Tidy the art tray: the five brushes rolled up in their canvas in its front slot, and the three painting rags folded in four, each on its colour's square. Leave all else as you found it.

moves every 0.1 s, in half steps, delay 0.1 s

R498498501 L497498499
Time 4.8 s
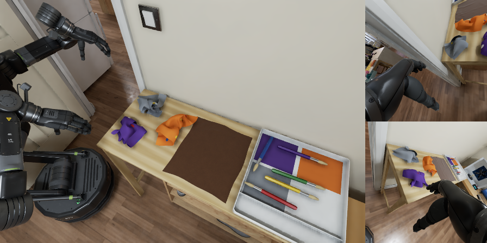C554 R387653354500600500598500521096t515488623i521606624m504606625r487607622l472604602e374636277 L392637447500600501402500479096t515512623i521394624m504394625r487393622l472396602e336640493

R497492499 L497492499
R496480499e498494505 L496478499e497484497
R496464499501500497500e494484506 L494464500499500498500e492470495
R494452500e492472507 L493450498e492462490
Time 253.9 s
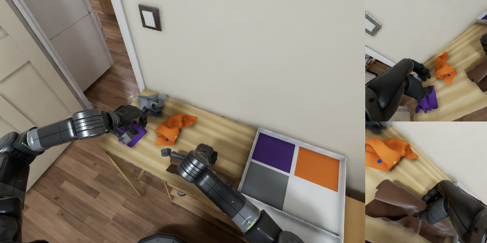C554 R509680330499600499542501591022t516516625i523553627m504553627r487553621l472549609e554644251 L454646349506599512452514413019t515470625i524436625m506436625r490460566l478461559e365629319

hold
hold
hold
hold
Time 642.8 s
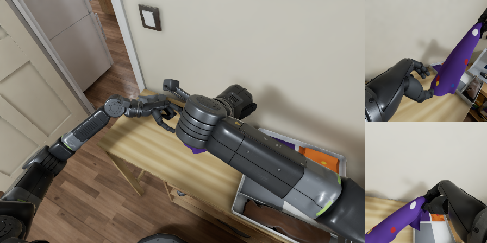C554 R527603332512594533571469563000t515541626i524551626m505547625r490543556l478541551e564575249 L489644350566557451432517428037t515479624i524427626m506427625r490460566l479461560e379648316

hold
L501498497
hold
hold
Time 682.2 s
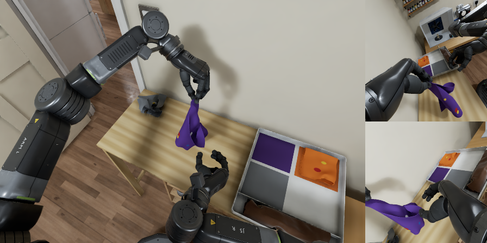C554 R513636315483535592597522509026t515526624i523568625m506568625r490540566l479539560e566634245 L506609350507597476406514532000t514459625i524450626m507452625r490457556l478459551e420590332

R490512502514510480500t501507499i500497500m500496499r500501498l500500498e469540509
R491510503516510479500t500499500i500501500m500499500r499500500l501500500e469544503
R491512503516510479500t500504500i500498500m500498500r500500499l500500499e467552497
R490510502514510480500t499496501i501500500m500502501r500500501l500500501e466548495
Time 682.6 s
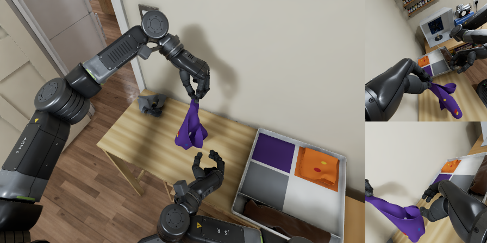C554 R512639317494527596600507504019t516531623i523566625m506564624r490540565l479539559e560642247 L506609350507597476406514532000t514459625i524450626m507452625r490457556l478459551e420590332

R490510502513510478500t500497501r500500501e471538496
R491512503515510477500e475530496
R491512503514508480500m500501500e477530495
R492510503514508480500e476530494
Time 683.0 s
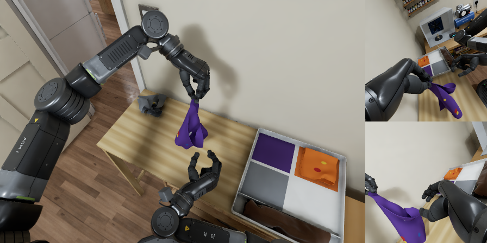C554 R510641318505517598599491496024t515527624i524566625m506566625r490540566l479539560e553650246 L506609350507597476406514532000t514459625i524450626m507452625r490457556l478459551e420590332

R492512501514510480500e473530491
R492514501516510479500e473530489
R491514503515510477500e473530489
R491512503513510478500e473530489
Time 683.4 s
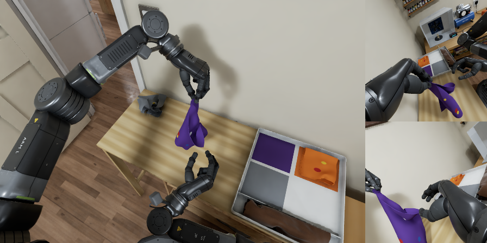C554 R509644319514505599596477488024t515527625i524566625m506567625r490540566l479539560e548657244 L506609350507597476406514532000t514459625i524450626m507452625r490457556l478459551e420590332

R493510505514510480500e474528488
R493512505514508480500e474526488
R494514502514508480500e474526488
R494512502514508480500e474524488
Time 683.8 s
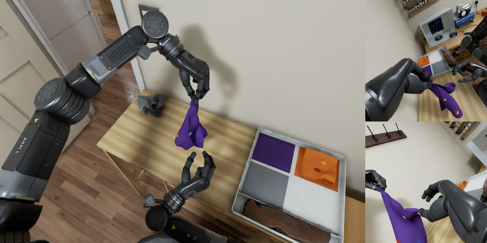C554 R507646320521492597590463478024t515527625i524566625m506567625r490540566l479539560e542663242 L505609350507597476406514532000t514459625i524450626m507452625r490457556l478459551e420590332

R494510502513508483500e473522489
R494510502511508483500e473520489
R494508500510506486500e478516491
R496506499507504491500e485510495
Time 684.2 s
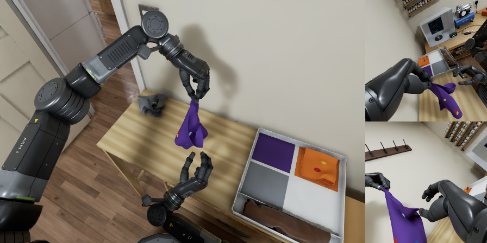C554 R506649321525480595583454468024t515527625i524566625m506567625r490540566l479539560e536668239 L505609350507597476406514532000t514459625i524450626m507452625r490457556l478459551e420590332

R500502500
hold
R501496497500500500500
hold
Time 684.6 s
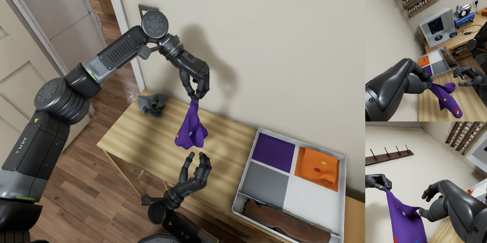C554 R506649321526476594580451465024t515527625i524566625m506567625r490540566l479539560e534669239 L505609350507597476406514532000t514459625i524450626m507452625r490457556l478459551e420590332

hold
R499498503e493504498
R497496510e486508497
R497492516e483506500
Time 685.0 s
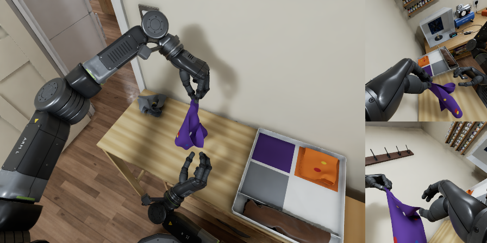C554 R506649322526476594580451465024t515527625i524566625m506567625r490540566l479539560e534670238 L505609350507597476406514532000t514459625i524450626m507452625r490457556l478459551e420590332

R499490520e485504505
R502492518499500498500e490500508
R505492519e495496510
R507492519e497492514
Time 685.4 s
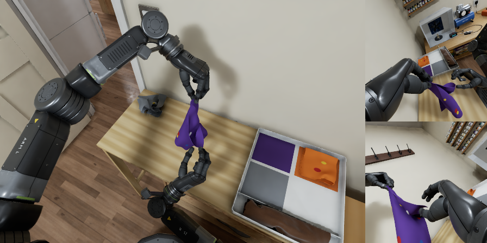C554 R505648326526476594580451465024t515527625i524566625m506567625r490540566l479539560e531671239 L505609350507597476406514532000t514459625i524450626m507452625r490457556l478459551e420590332

R509492518
R506492517
R504492516
R502494512
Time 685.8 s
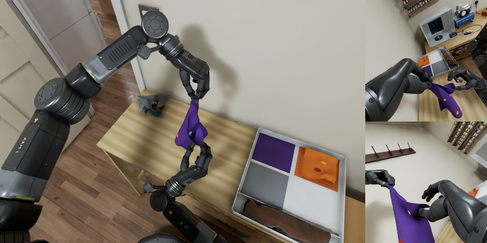C554 R507647330526476594580451465024t515527625i524566625m506567625r490540566l479539560e530669242 L505609350507597476406514532000t514459625i524450626m507452625r490457556l478459551e420590332

R503494508
hold
hold
hold
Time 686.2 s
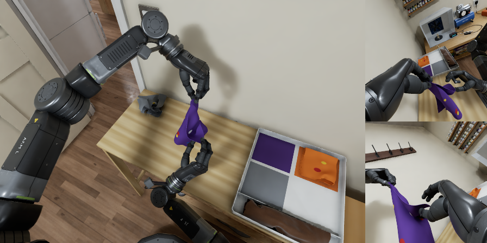C554 R507646333526476594580451465024t515527625i524566625m506567625r490540566l479539560e530668243 L505609350507597476406514532000t514459625i524450626m507452625r490457556l478459551e420590332

hold
hold
R503500497
R505500496
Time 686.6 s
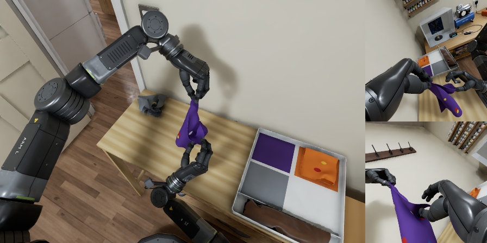C554 R507646333526476594580451465024t515527625i524566625m506567625r490540566l479539560e530668243 L505609350507597476406514532000t514459625i524450626m507452625r490457556l478459551e420590332

hold
hold
hold
hold
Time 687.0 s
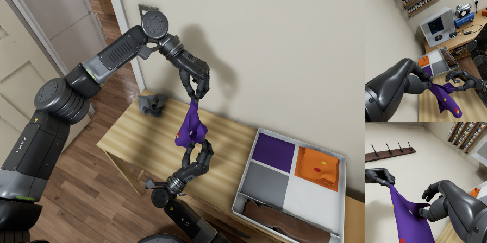C554 R508646333526476594580451465024t515527625i524566625m506567625r490540566l479539560e530668243 L505609350507597476406514532000t514459625i524450626m507452625r490457556l478459551e420590332

hold
hold
hold
hold
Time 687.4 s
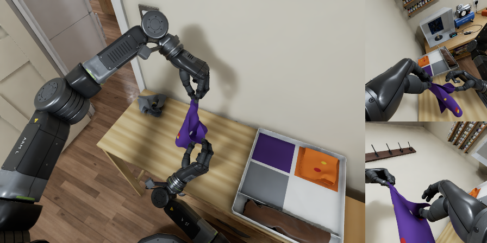C554 R508646333526476594580451465024t515527625i524566625m506567625r490540566l479539560e530668243 L505609350507597476406514532000t514459625i524450626m507452625r490457556l478459551e420590332

hold
hold
hold
hold
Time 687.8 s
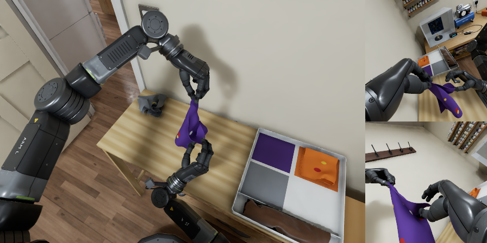C554 R508646333526476594580451465024t515527625i524566625m506567625r490540566l479539560e530668243 L505609350507597476406514532000t514459625i524450626m507452625r490457556l478459551e420590332

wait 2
R500496500t500497500i500503500m500503500
R501496504t500496500i499504500m500504500
R503494508501502502500
R503494508i500502500
hold
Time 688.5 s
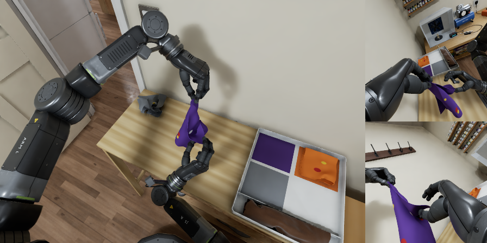C554 R508646334527476593580451465032t515523625i523570625m506570625r490540566l479539560e530668243 L505609350507597476406514532000t514459625i524450626m507452625r490457556l478459551e420590332

R499498498
hold
hold
hold
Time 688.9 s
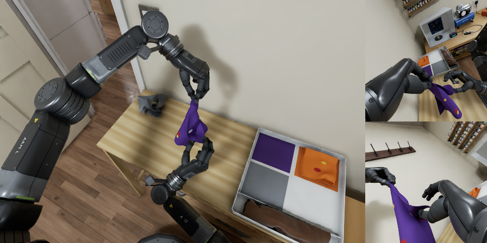C554 R508646334527476593580451465032t515523625i524571625m506570625r490540566l479539560e529668244 L505609350507597476406514532000t514459625i524450626m507452625r490457556l478459551e420590332

hold
hold
hold
Rt500504500i500498500m500497500
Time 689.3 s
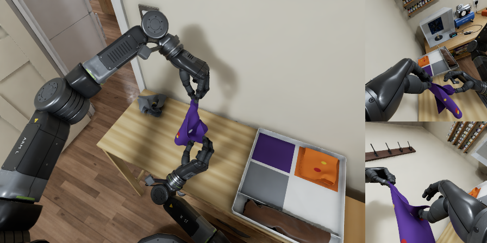C554 R508646334527476593580451465032t515523625i524571625m506570625r490540566l479539560e529668244 L505609350507597476406514532000t514459625i524450626m507452625r490457556l478459551e420590332

Rt500506500i500496500m500495500
hold
Rt500505500i500496500m500495500
Rt500504500i500496500m500495500
